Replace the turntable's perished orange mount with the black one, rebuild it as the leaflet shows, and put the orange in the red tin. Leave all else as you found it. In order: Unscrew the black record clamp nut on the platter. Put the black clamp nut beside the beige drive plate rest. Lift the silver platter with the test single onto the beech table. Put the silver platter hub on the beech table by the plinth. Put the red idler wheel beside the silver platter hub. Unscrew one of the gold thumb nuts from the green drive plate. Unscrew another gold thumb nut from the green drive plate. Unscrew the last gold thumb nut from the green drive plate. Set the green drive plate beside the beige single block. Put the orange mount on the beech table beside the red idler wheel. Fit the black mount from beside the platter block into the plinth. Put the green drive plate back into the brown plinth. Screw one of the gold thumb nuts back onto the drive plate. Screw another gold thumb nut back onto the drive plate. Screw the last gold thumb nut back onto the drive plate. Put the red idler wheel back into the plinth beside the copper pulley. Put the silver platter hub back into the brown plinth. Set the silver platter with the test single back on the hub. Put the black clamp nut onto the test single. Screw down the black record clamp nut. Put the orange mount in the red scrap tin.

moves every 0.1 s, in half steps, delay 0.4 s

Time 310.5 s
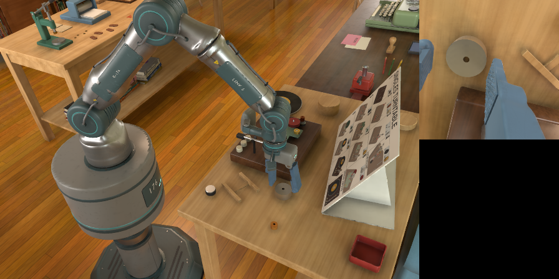C539 R531713451500600500416500554061e465582469

hold
R499498503
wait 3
R496506498
R498514497
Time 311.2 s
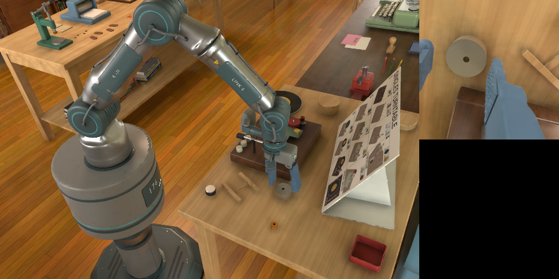C539 R531713451500600500416500554061e465582469

R498518497
R497518499
R497520499
R500520500500500500496
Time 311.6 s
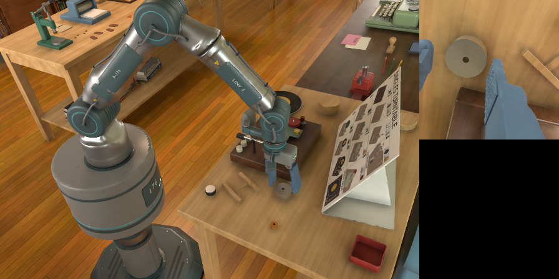C539 R531715451500600500416500554061e465583469

R500512500
R500506500499500498492
R500502500
R502500499500500500488
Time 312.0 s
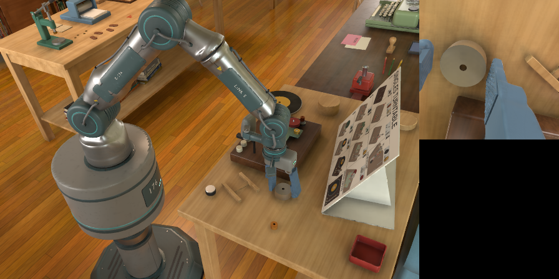C539 R531719451500600500416500554061e468585468

hold
R502498499
R502498499
hold
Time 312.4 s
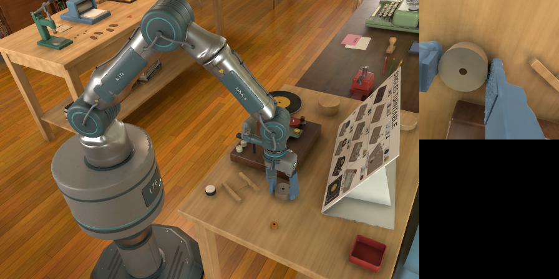C539 R532721451500600500416500554050e469586468

R497498499500500500490
R497498499
hold
hold
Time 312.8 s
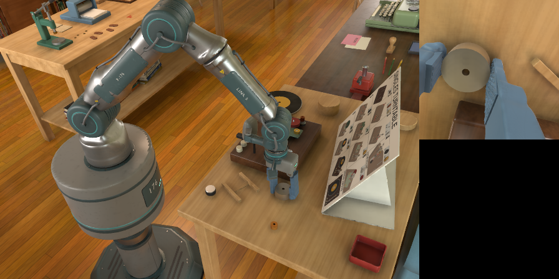C539 R532721450500600500416500554049e469587468

R498492501
R499482503
R502450511500504500500
R503420522500508500500
R506400537500514500500
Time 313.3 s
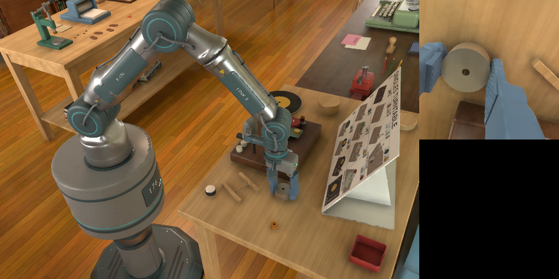C539 R532721450500600500416500554049e469587468

R508398550500516500500
R509400556500518500500
R508400557500518500500
R510402559502520499500
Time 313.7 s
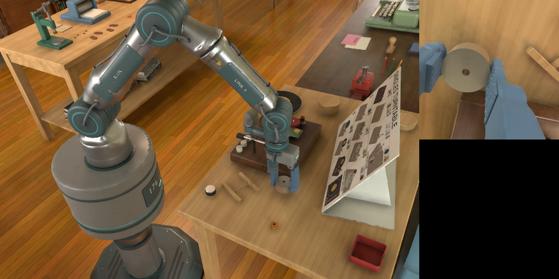C539 R533712452500600500417500556049e465582470

R511412567502522499500
R514444583500528500500
R516480598501532501500
R518510607501534501500
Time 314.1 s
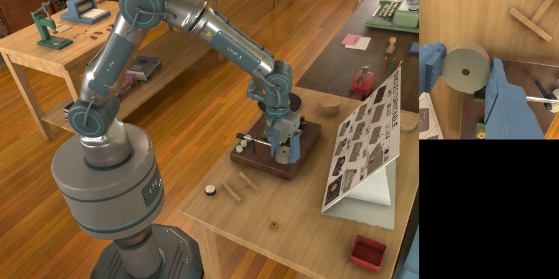C539 R535691464500600499426500567049e456574477

R516526606501536498500
R517534605501536498500
R517534601501534498500
R517532595501532498500
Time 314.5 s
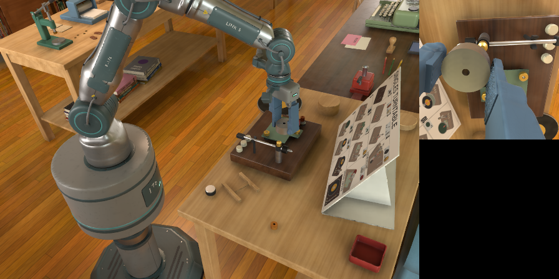C539 R538679484499600500444500583049e454572487

R513532583502528496500
R507534553503518497500
R501536523503508499500
R499522504
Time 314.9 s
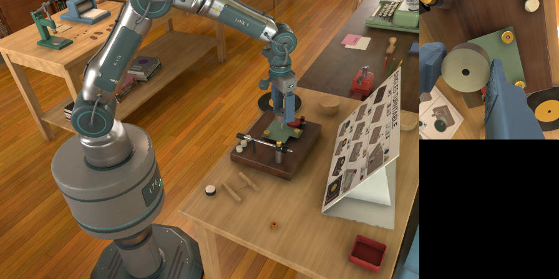C539 R542685504499600499464500593049e459576494

R498506500
hold
hold
hold
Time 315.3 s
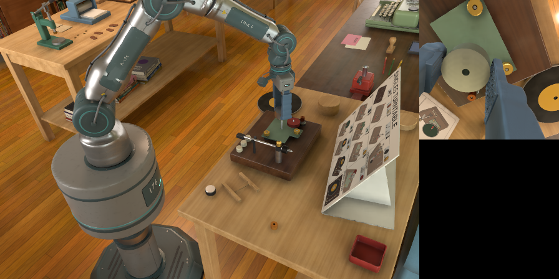C539 R544693516500600500478500598049e464580500

hold
R497496497
R497496495
hold
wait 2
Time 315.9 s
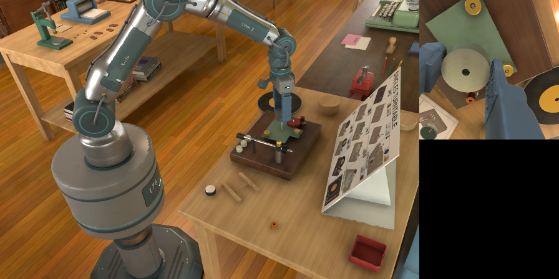C539 R544695516500600500478500598049e464581500

R498498500
R496500499
R496506499
R496510499
hold
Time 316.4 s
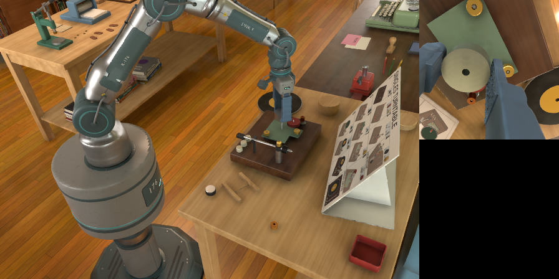C539 R544695516500600500478500598049e464581500

hold
hold
hold
R498510500
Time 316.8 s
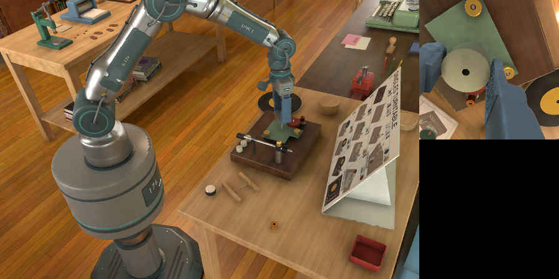C539 R544696516500600500478500598049e465581500

R498522500
R498530498
R498528498
R498528498
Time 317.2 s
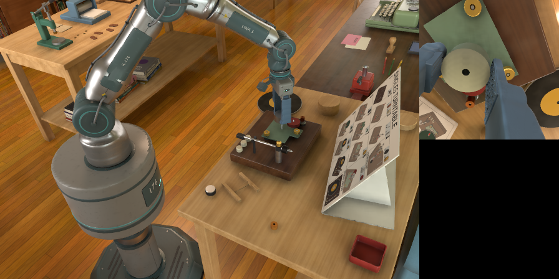C539 R544697516500600500478500598049e465581500

R498526500
R498516500
hold
hold
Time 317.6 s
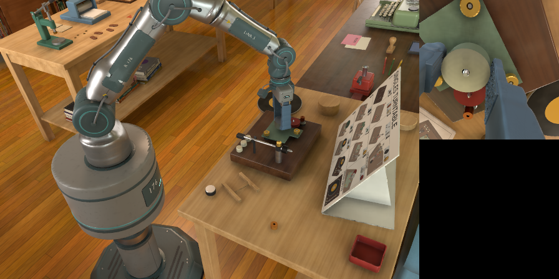C539 R544705516500600500478500598049e468584501

R498496500
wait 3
R498498500500500500514
R498498500500500500505
hold
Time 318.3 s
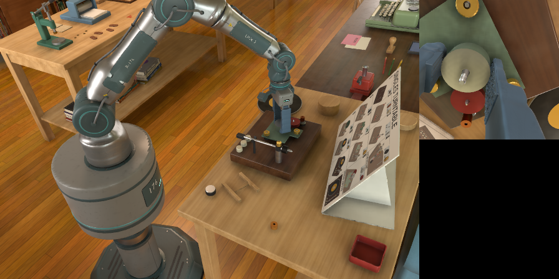C539 R544707516500600500478500598049e469585501

hold
R496496499500500500504
R496494499
R498484500
R498466500
R498452500
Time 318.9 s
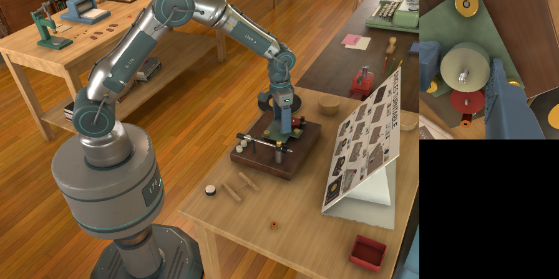C539 R544707516500600500478500598054e469585501

R496446499
R495446505498492500500
R490446518490468498500
R484456535481442501460
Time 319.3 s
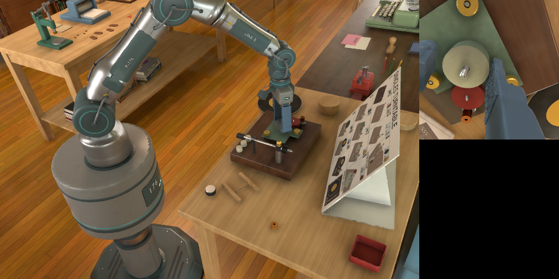C539 R544703516500600500478500598058e467584501

R477480551471416507460
R475500559462402516460
R473508563456398520500
R474506561454398521500
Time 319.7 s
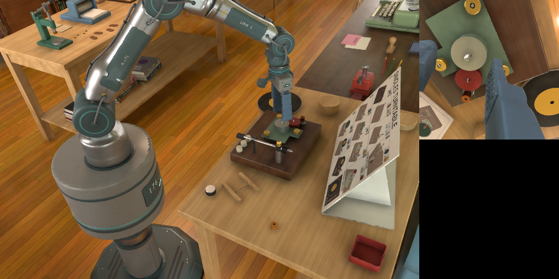C539 R543693518501600497469503595058e462579502

R471506559453400524500
R474506561451404527500
R476508564445408529500
R478510565442410530500
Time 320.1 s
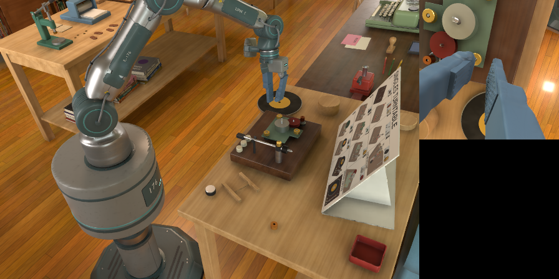C539 R539691531502596472415517550018e461582515

R475510566438414530500
R478512564435418531500
R480516566430422531500
R479518567427426529500
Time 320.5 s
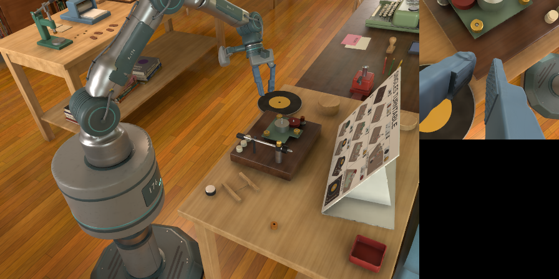C539 R534693544516581444403503476017e459589532

R477520567424432528500
R478518567420436524500
R478520571418440521500
R480522574419446517500
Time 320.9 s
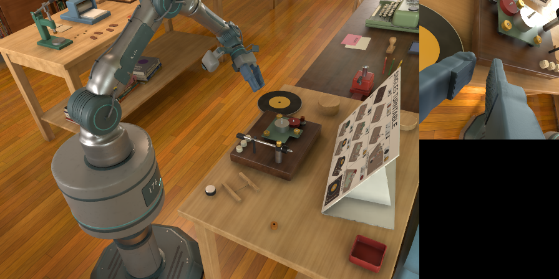C539 R529697560544553427444453432017e452603554

R481526572421452514500
R487534558431462510500
R501548531451476506500
R512560508472490502500
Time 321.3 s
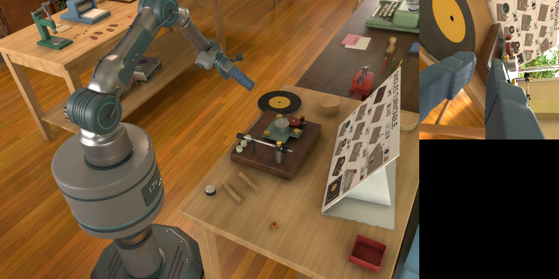C539 R525701574568525431482415451017e447614565

R518560492489498500500
R514546488498502501500
R507522491
hold
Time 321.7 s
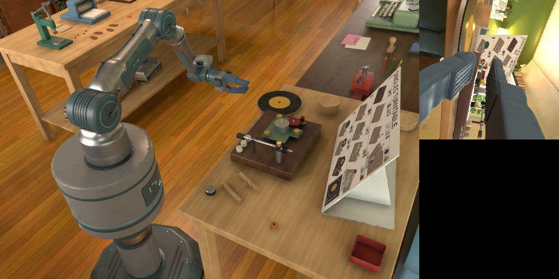C539 R523709587584500446498400496017e443630574

hold
hold
E511504
E534510
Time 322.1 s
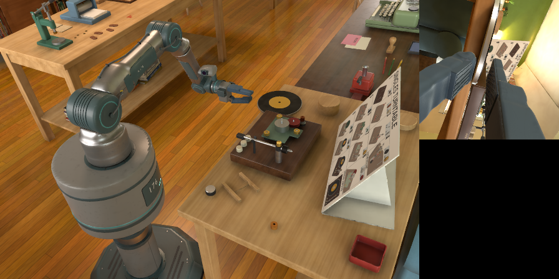C539 R526719585584498446498400501017e446640575

E565519
E597528
E624536
E644541
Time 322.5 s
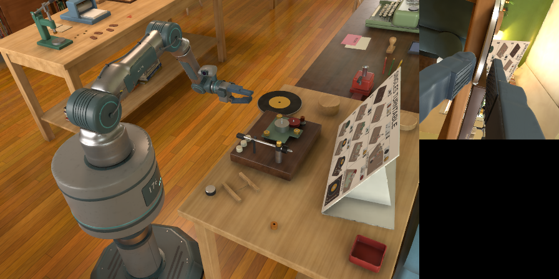C539 R526719585584498446498400501017e446640575

E656544
E657545
E648542
E629537
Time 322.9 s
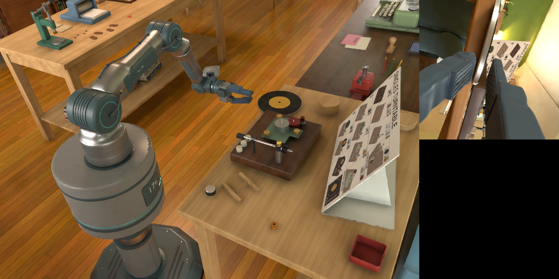C539 R526719585584498446499400501017e446640575

E602529
E568520
hold
hold
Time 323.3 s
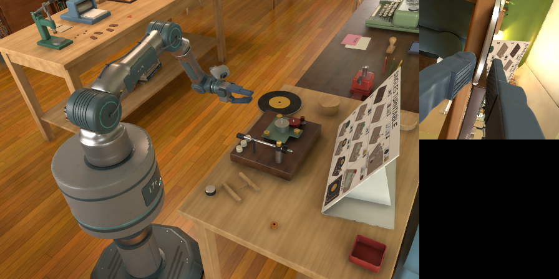C539 R526719585584498446499400501017e446640575

hold
hold
hold
hold
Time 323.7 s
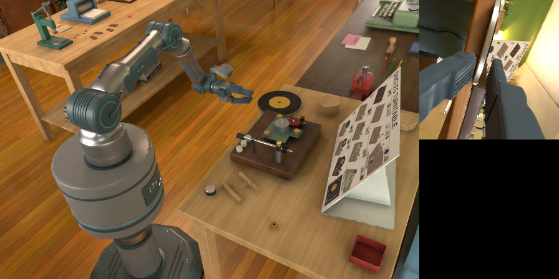C539 R526719585584498446499400501017e446640575

hold
R516496485
R532496472
R535496470
R527496475
R525496479
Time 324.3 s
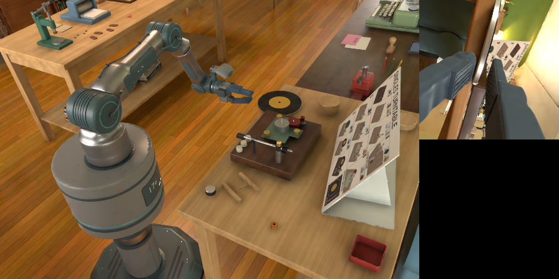C539 R526719585584498446499400501017e446640575

R526496478
R533496477
R534496476500500500497
R521498484
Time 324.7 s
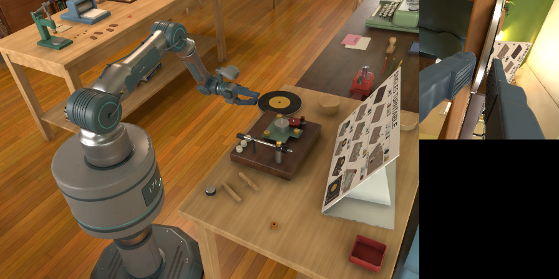C539 R534719579584498446498400501017e452639571

R506500494500500500483
R497500499
hold
R497496499
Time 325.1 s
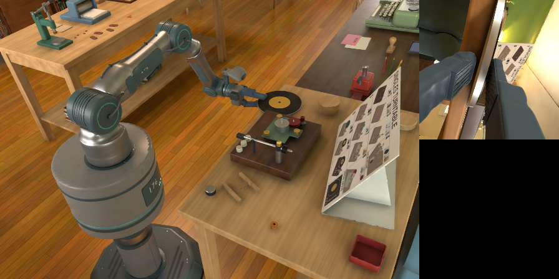C539 R540719575584498446499400501017e456639569

hold
hold
hold
hold
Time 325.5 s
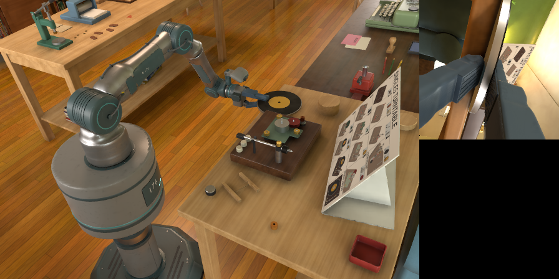C539 R541720575584499446499400501008e457640569

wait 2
R497488499
R496476498
R497446492
R498424482
R494424457
R490438428
R488446415
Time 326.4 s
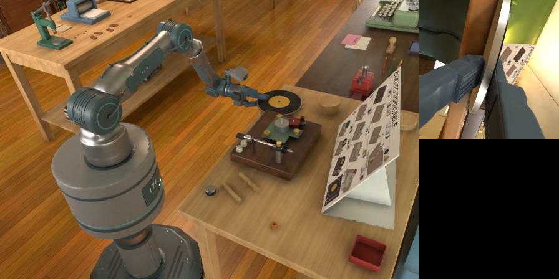C539 R541718575584500446500400500008e456638568

R489448412
R489450412498502497500
R488452410
R487456409
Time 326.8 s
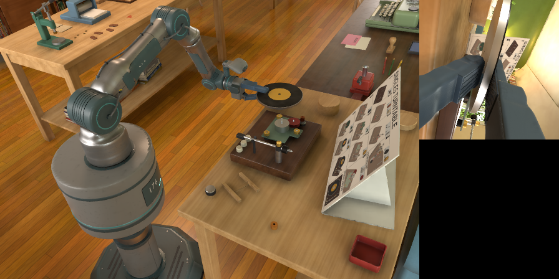C539 R540704566584500446500400500008e456622563

R487460409
R488468406
R488478406
R487488411
